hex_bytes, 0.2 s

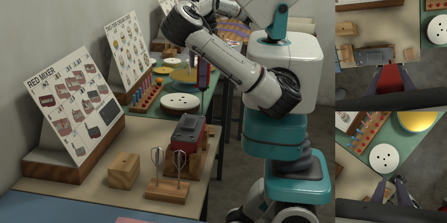R 126 501 1588, 0 100 0, 96 0 29, 30. L 126 466 1283, 0 100 0, 18 0 98, 42. Base. Camera 1549, 1 41 91, 100 -1 0

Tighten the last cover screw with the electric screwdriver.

800800800800800800C438B780C7D07E6800839C04800800800
